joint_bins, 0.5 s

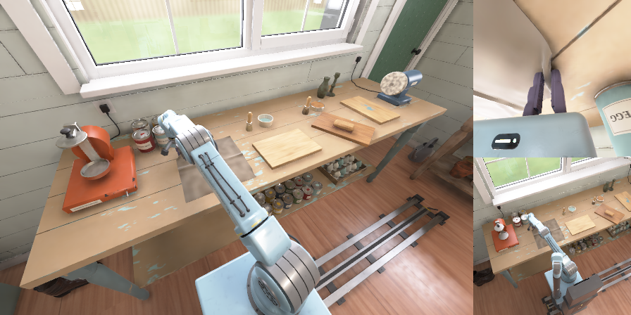R joints -13 66 -9 46 -15 81 17, 746 121 893, -1 -1 -100, 55 84 -2, 13. Torso joints 535. Base. Camera 13 149 1526, 64 -31 -70, -43 -90 0

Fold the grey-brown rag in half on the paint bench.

127 128 127 127 127 130 128 1 128 128 128 128
